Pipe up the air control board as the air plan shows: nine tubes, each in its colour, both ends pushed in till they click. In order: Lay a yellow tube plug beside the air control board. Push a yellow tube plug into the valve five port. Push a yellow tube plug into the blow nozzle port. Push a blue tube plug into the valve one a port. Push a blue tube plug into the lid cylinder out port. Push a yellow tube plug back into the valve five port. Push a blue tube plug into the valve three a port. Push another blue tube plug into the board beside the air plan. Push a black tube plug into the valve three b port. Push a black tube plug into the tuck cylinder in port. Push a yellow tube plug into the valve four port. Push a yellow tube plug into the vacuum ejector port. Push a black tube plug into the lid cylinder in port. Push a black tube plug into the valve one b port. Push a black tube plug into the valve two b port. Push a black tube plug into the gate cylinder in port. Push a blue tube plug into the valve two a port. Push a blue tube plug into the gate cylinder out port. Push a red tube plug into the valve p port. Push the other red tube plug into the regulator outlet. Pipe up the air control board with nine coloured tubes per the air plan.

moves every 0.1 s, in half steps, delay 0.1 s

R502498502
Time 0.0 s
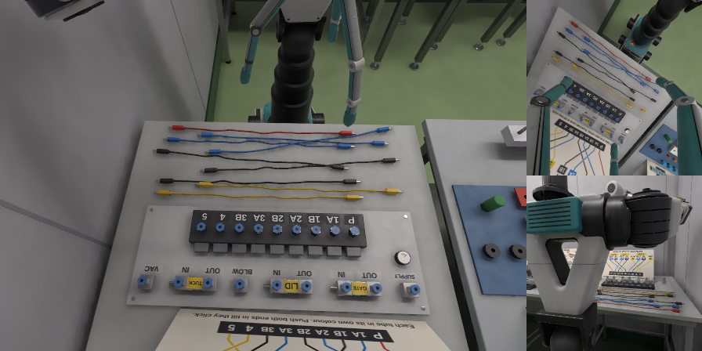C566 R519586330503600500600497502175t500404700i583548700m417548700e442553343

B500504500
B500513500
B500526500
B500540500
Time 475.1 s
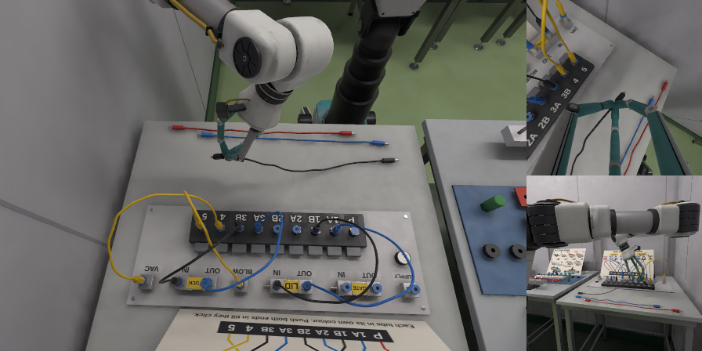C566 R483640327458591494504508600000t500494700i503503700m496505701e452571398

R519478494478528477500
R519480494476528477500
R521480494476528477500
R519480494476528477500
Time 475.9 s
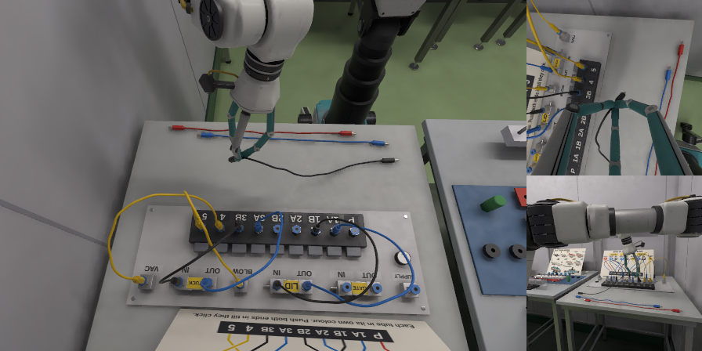C566 R490634323479596480540528588000t500494700i503502700m496505701e449571407

R526490487476528477500
R526490485476528477500
R526492485476528477500
R528492483476526477500
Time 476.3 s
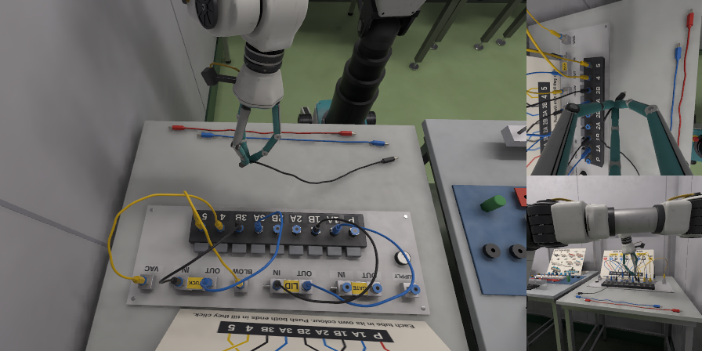C566 R495633320487594469557532576000t500494700i503502700m496505701e448572411

R528494481478526477500
R531496479478526477500
R535498474476528477500
R540500466476528477500
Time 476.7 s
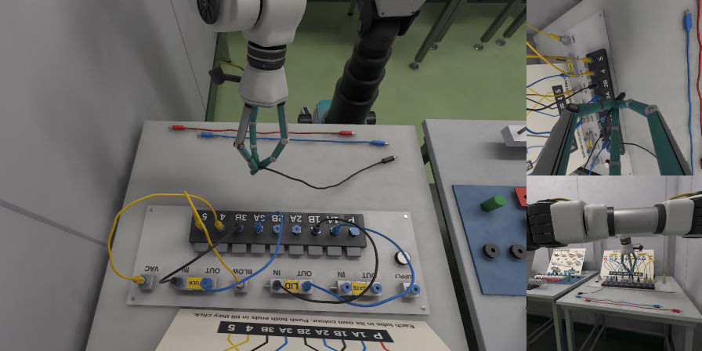C566 R500632316494591459572532562000t500494700i503502700m496505701e447572413

R545500459476528477500
R546500451476526477500
R540502446476526477500
R533502439478526479500e505496470
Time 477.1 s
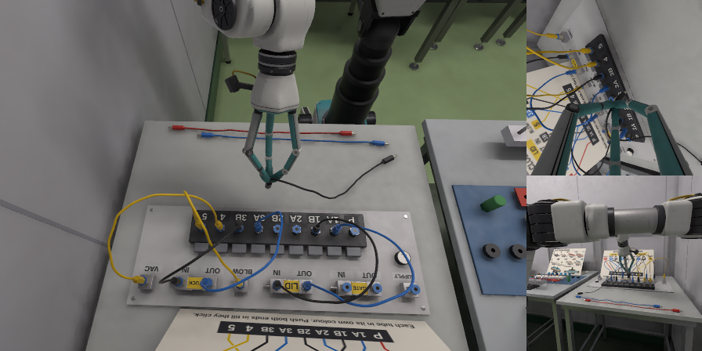C566 R506633309497586449583530547000t500494700i503502700m496505701e448572410

R518508436484518484500
R508514434
R498516445
R497514457
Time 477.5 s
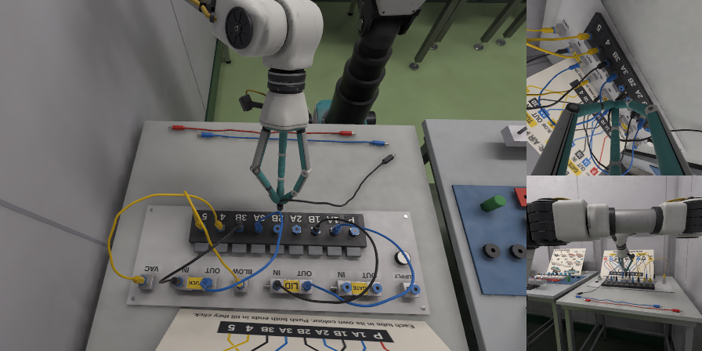C566 R510634298499581441591525534000t500494700i503502700m496505701e450572404

R499508476
hold
R502498498
hold
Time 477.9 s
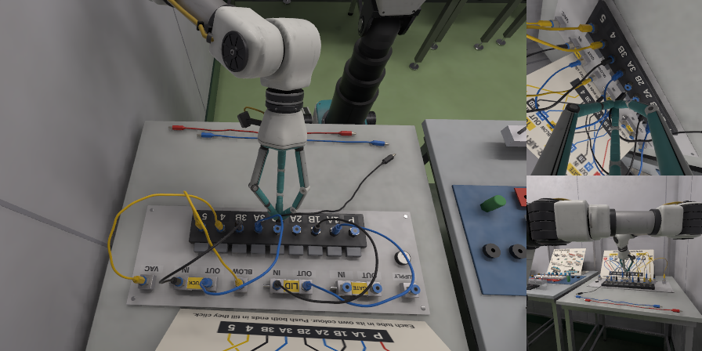C566 R509636292500581441591525534000t500494700i503502700m496505701e451573400

hold
hold
hold
hold
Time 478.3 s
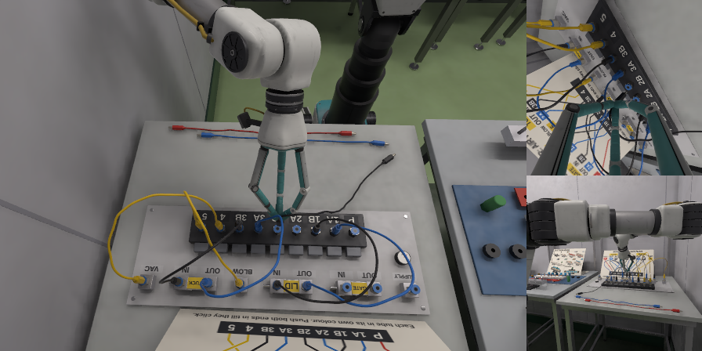C566 R509636292500581441591525534000t500494700i503502700m496505701e451573400

R504498502500502502500
R504502502500502504500
R504506500499500506500
R504510502499500506500
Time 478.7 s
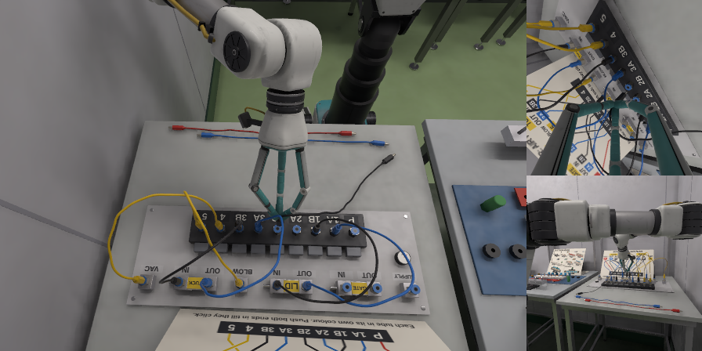C566 R509636292499581441591526533000t500494700i503502700m496505701e451573400

R504512502499500506500
R504512502499500508500
R504512500499500508500
R504508500
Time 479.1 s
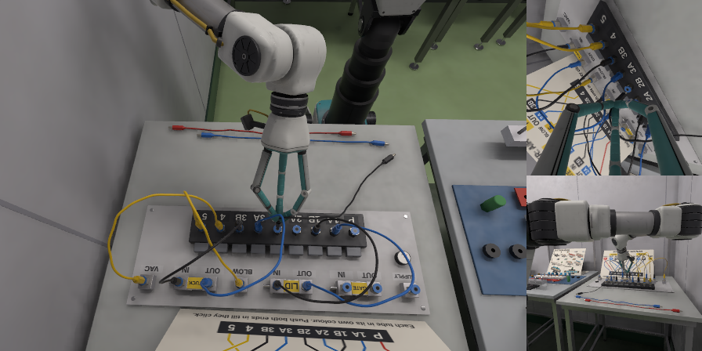C566 R509639292495580441590530533000t500494700i503502700m496505701e452573397

R504504500500500504500
R504498502
hold
R502496502
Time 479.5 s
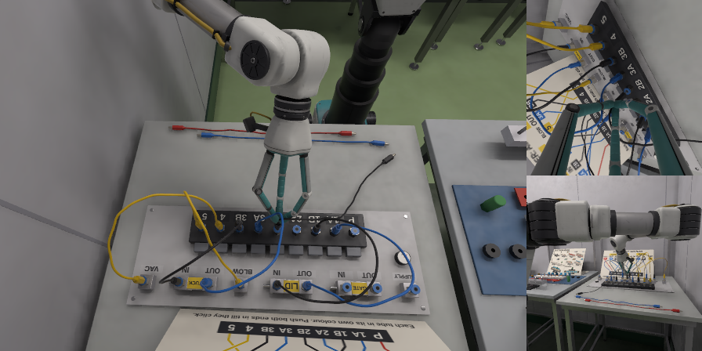C566 R509640292494580441589532533000t500494700i503502700m496505701e452573397

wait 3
R504498500
hold
hold
R502500502
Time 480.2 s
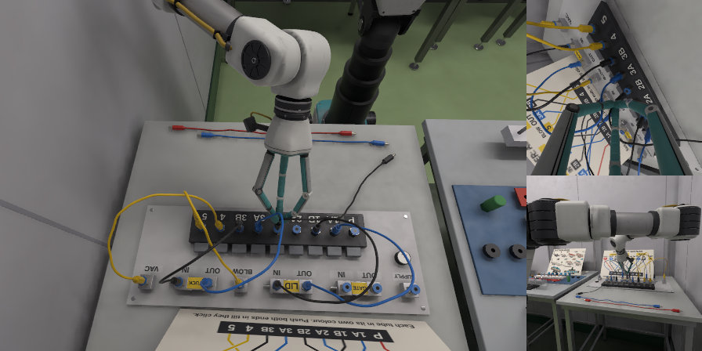C566 R509640292494580440589532533000t500494700i503502700m496505701e452573396

hold
R502502502
R502502502
R502504502
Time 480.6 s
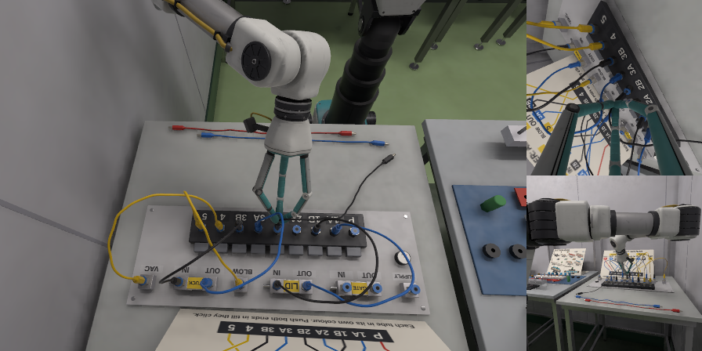C566 R509640292494580440589532533000t500494700i503502700m496505701e452573396

R504504502
R504504502
R504504502
R504504502
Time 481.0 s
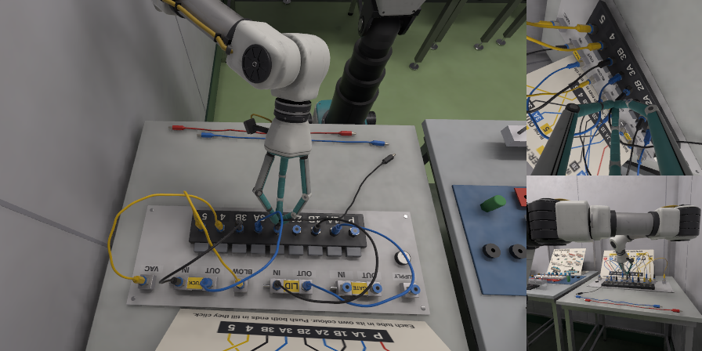C566 R509642292494580440589532533000t500494700i503502700m496505701e452574396

R502504502
R502504504
R502504504
R502506504t500514495i484490493m517488492
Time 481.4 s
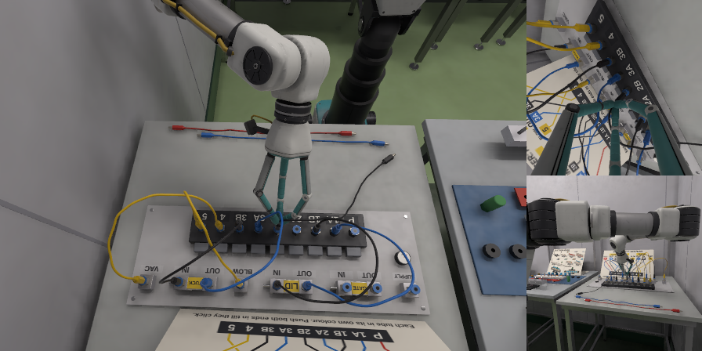C566 R509642292494580440589532533000t500494700i503502700m496505701e452574396

R504506504t500516494i482489491m519486490e498496504
R502498502t500518493i479488490m522485489e497500506
Rt500520492i477486488m524484487
hold
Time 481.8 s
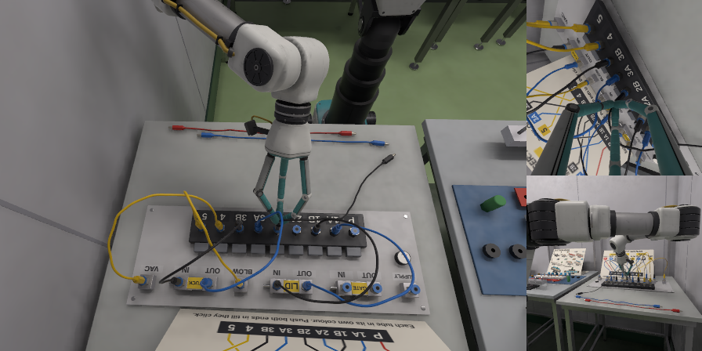C566 R510643292494580440589532533000t500494700i503502700m496505701e452574396

R502496502
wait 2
Rt500519492i478487489m523484488
Rt500512496i487492494m514489493
R504498502
R504500502
R502502504
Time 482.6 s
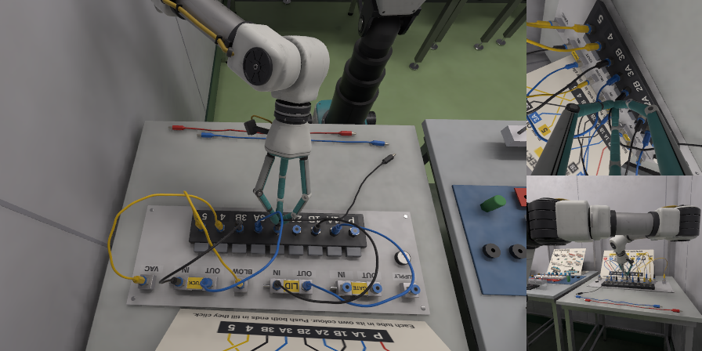C566 R510643292494580440589532533000t500494700i503502700m496505701e452574396

R502504504
R502506504
R502506502t500513495i486491493m516488492
R502508502t500515494i483490492m518487491
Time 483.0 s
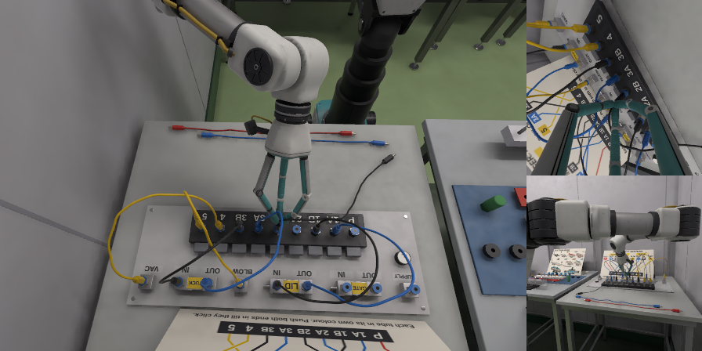C566 R510643292494580440589532533000t500494700i503502700m496505701e452574397

R502508502t500517493i481488490m521486489
R502510502t500519492i478487489m523484488
R502510504t500521491i476486487m525483486
R502510504t500523490i474485486m527482485
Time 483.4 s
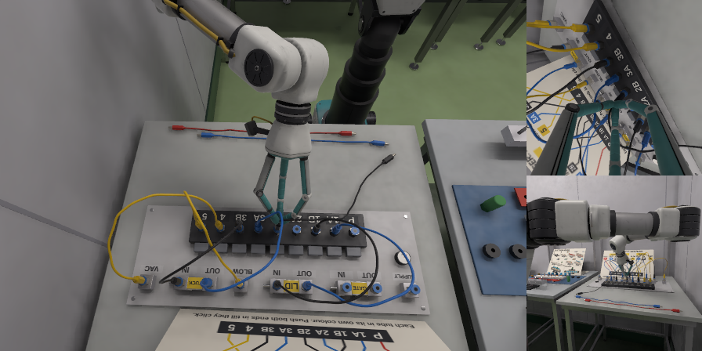C566 R510644292494580440589532533000t500494700i502502700m496504701e452574396

R502510504
R502512504
R502514502
R502514502
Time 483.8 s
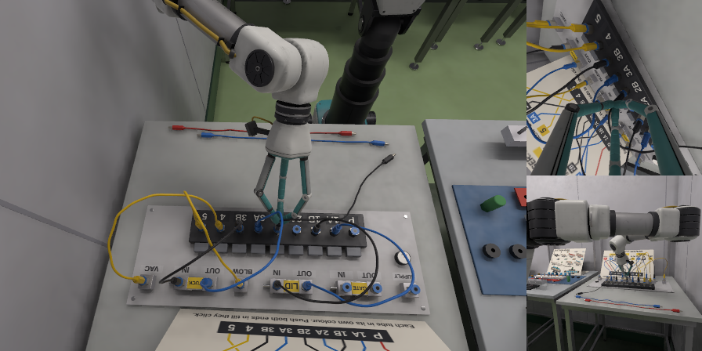C566 R510644292494579440589532533000t500494700i502502700m496504701e452575397

R502516502
R502516504
R500518504
R501520506
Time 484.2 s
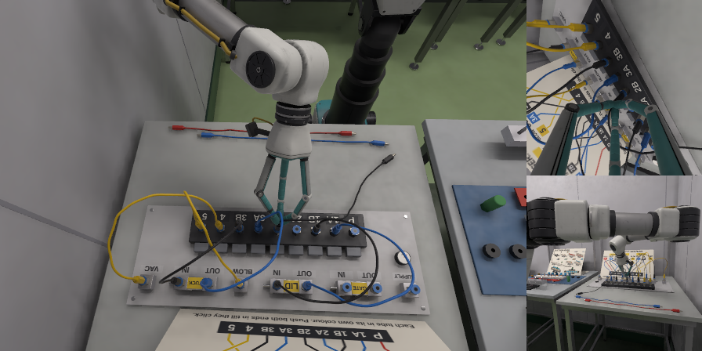C566 R510645292494579439589532533000t500494700i502501700m496504701e452575396

R499520506
R502516504
R502518504
R502520504
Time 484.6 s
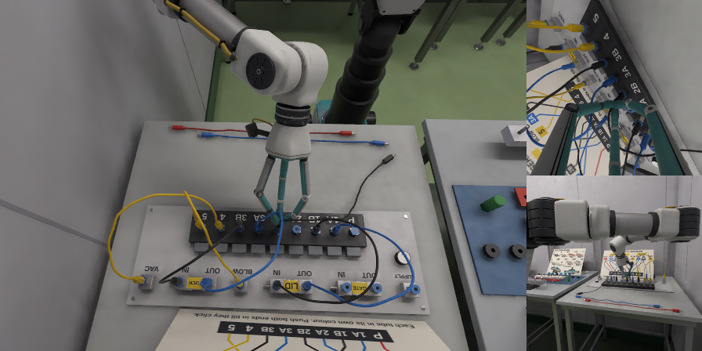C566 R510645293494579439589532533000t500494700i502501700m496504701e452575397

hold
hold
hold
hold
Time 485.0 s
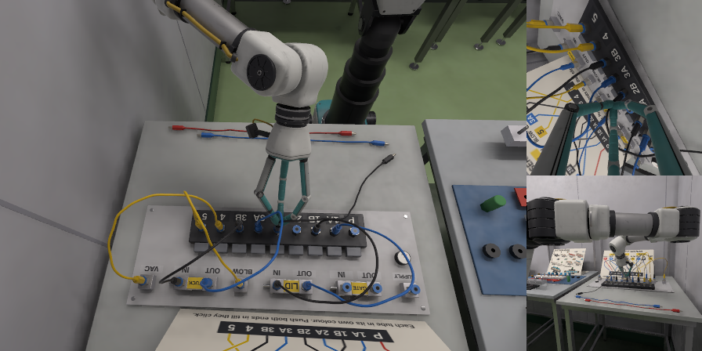C566 R510646293494579439589532533000t500493700i500501699m495501700e452575397

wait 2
R502510504
R502508504
R502504504
R502502504
R500500504
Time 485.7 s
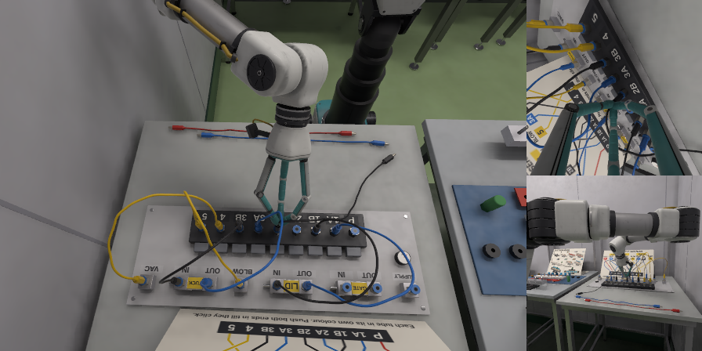C566 R510646293494579440589532533000t500493700i499501699m495501700e452575396

R500498504
R502496504
R502494502
R502492502
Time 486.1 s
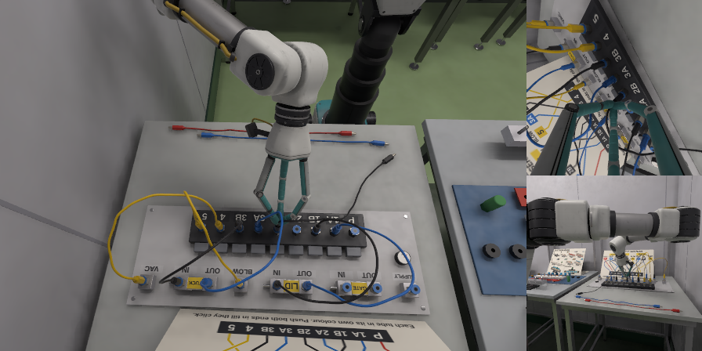C566 R510645293494580440589532533000t500494700i499501699m495502700e452575397

R502490504
R502488504t500520492i481487490m525487488
R504488504t500514495i488491494m518491492
Ri489491495m516491493
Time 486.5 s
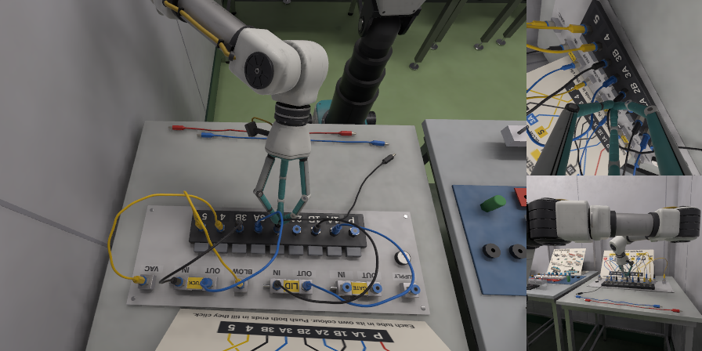C566 R510645293494580441589532533000t500494700i500502699m495503701e452575397

R504492502t500515495i485490493m518489492
Rt500512496i488492494m514491493
Rt500513496i487491494m515490493
Rt500512496i488491494m514491494
Rt500511496i489492494
R502500502t500504497i496496496m507495495
R502502502t500494499i507502499m495502498
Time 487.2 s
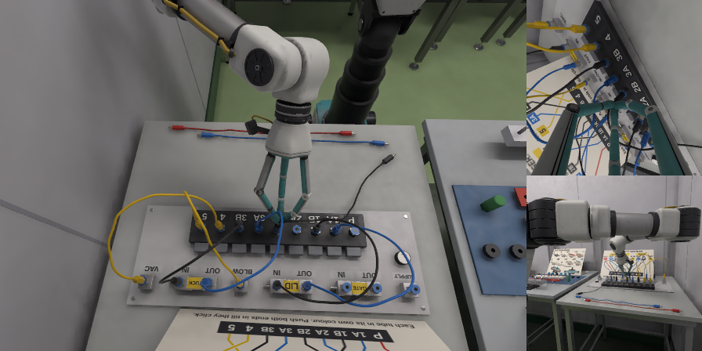C566 R510644293494580440589532533000t500495700i502503700m496503701e452575397

R501502506t500487500i514506500m488506499
R501500508i513507501m488506500
R503494512t500493500
R502490514m497502500
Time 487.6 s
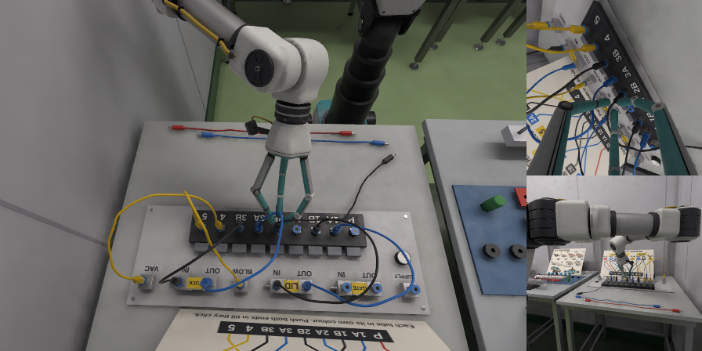C566 R510644293494580440589532533020t500483700i514508699m486508699e452575397

R502488514i501500500
R502488514
R502490514
R504490515
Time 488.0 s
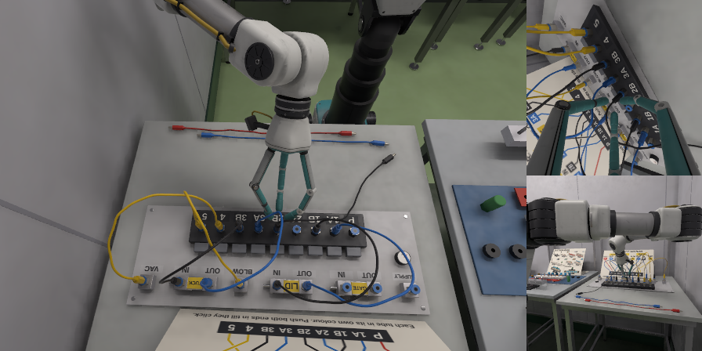C566 R510643295494580440589532533025t500481699i516509700m483510699e452574399

R502488514
R503488512
R503488512
R502488514
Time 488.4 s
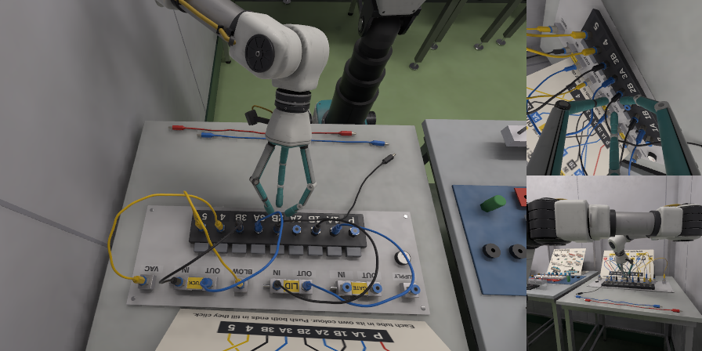C566 R510642297494580440589532533025t500481699i516509700m483510699e451574400

R502488514
R502488514
R505488513
R505488513
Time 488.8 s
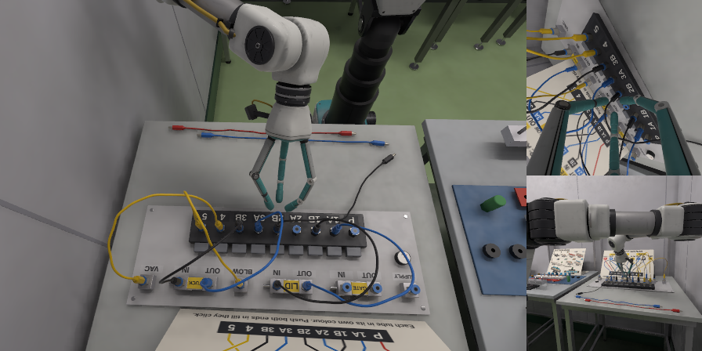C566 R510640300494580440589532533025t500481699i516509700m483510699e450574402

R504488515
R502488514
R502488514
R503488512
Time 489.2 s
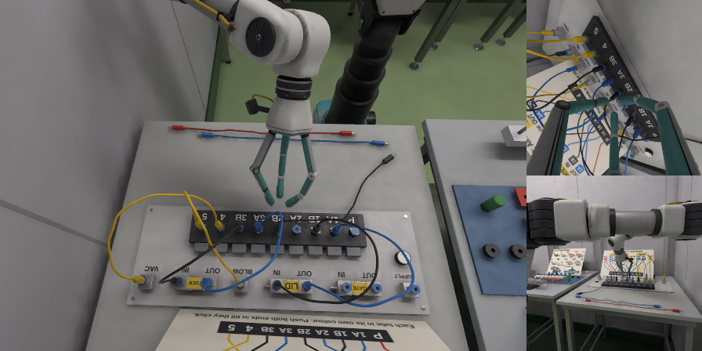C566 R510638302494580440589532533025t500481699i516509700m483510699e450573403

R505488513
R505488513
hold
hold
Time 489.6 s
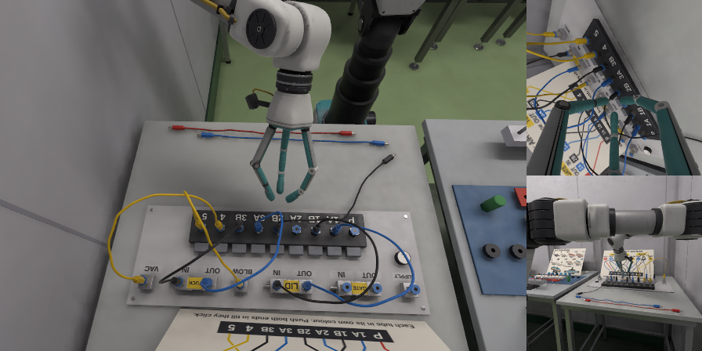C566 R510637303494580440589532533025t500481699i516509700m483510699e450573404

hold
R504496504i499500500e497514508
R511494511504502496500m501500500
R520492522511506493500t500502500i499499500m502499500
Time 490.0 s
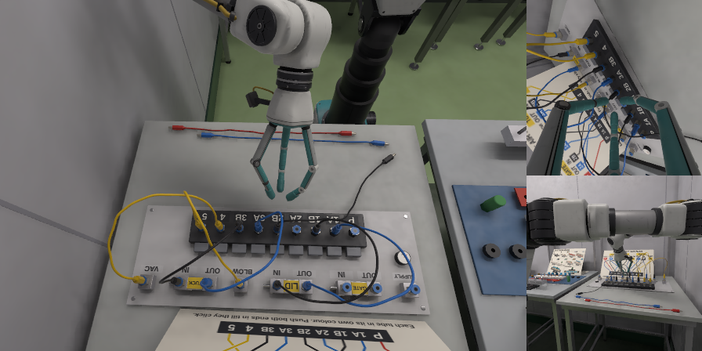C566 R510637304494580440589532533025t500481699i516509700m483510699e450574404

R531486532517510490500t500505499i494496498m506496498
R540482541524514487500t500501500i498499500m501499500
R547482546528518483500t500502499i496498499m503498499
R553484546532520482500t500507498i491495497m508495497
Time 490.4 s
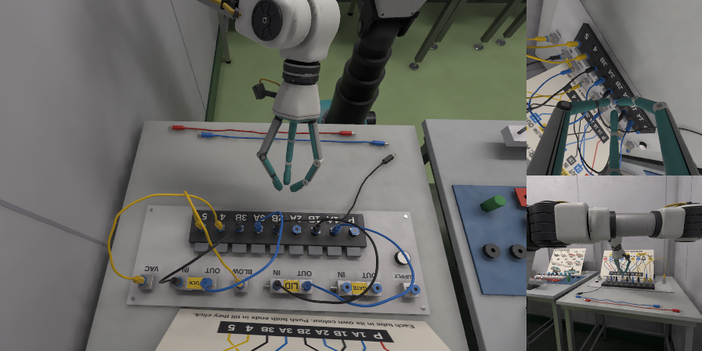C566 R515635310496586449592523530018t500484699i513507699m487508699e451574400

R555488543535520480500t500501500i498499500m501499500
R558490537535520480500t500505499i493496498m506496498
R557494531535520480500t500496502i506504503m495503503
R557496527535520480500i506503502e519496456
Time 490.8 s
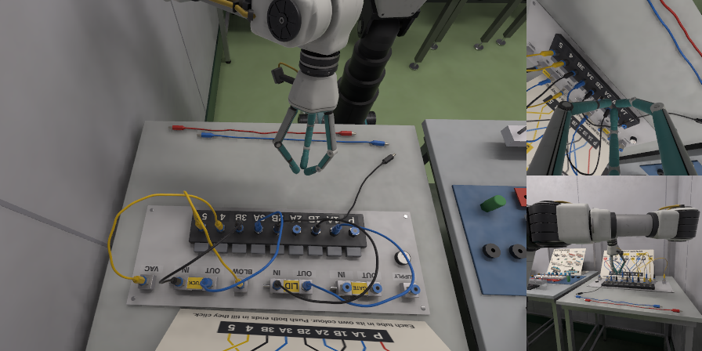C566 R524634317501594467597507522005t500489698i506503697m492504697e454574391

R558500525535518480500i507504502
R558502521535520480500
R558506521535520480500
R558510517533520478500
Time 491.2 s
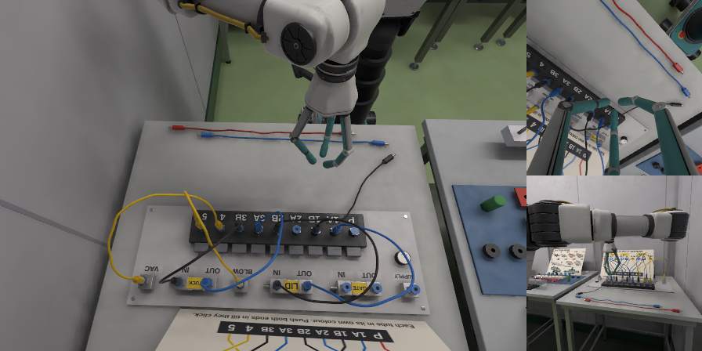C566 R533634322508598483599494512017t500485700i513508700m487507700e458573385

R558510517533520478500
R559510515533520478500
R559512513535520480500
R559514511535520480500
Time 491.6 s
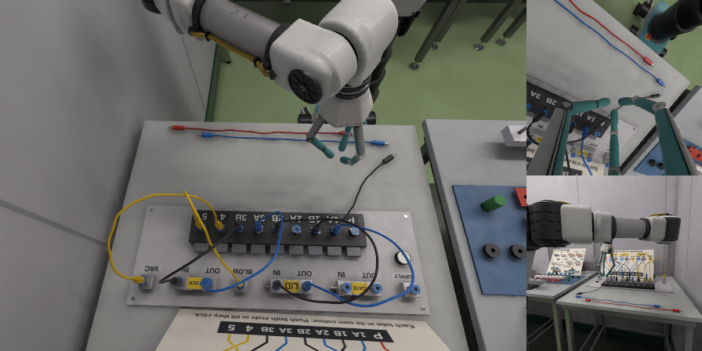C566 R544637326521598503598479496017t500485700i513508700m487507700e463577377

R559518511533520480500
R559520509533520480500t500501500i499500500e517524476
R560526507533520480500
R562530505533520480500i499499500
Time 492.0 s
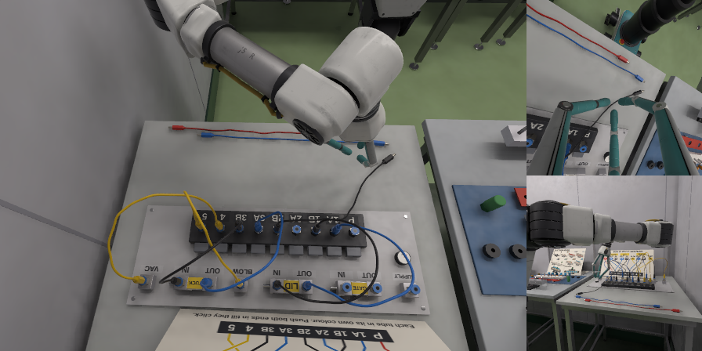C566 R555640329533592519593471480017t500485700i513508700m487507700e467581371

R562538503533520478500
R562544503533520478500
R556552502533520478500
R552558504533518480500
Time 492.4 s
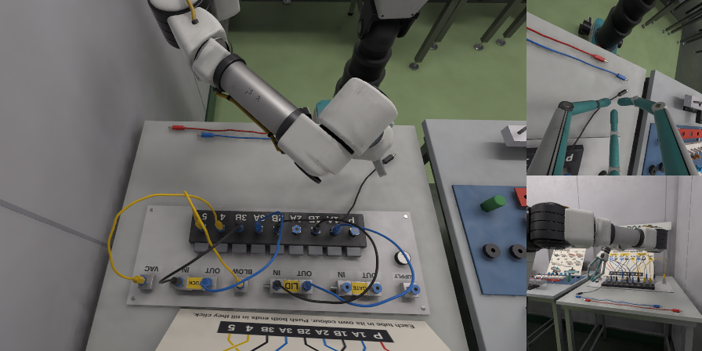C566 R566646330547583532586465463016t500486700i512507700m487507700e471588368

R543564509526516483500
R537564514519512488500
R526558515513510491500
R518546514509506495500
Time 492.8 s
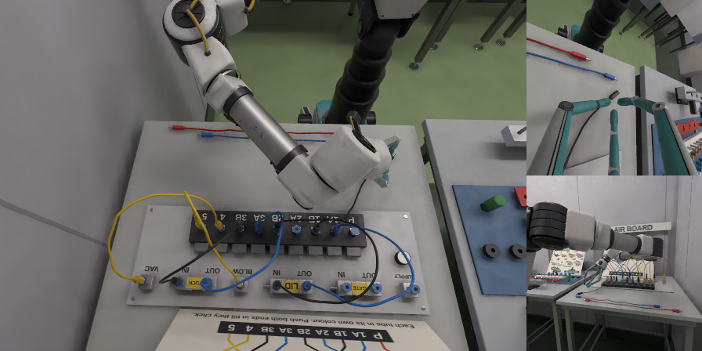C566 R573655331556573539580464451016t500486700i512507700m487507700e473595367

R511528511504504496500
R505512507
hold
hold
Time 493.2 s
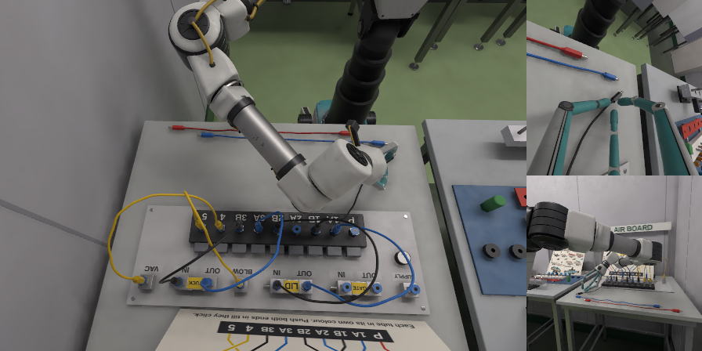C566 R575661333559570540578464448016t500486700i512507700m487507700e474599367

hold
R502500504
R502504504
R501508506
R501512506498500500500
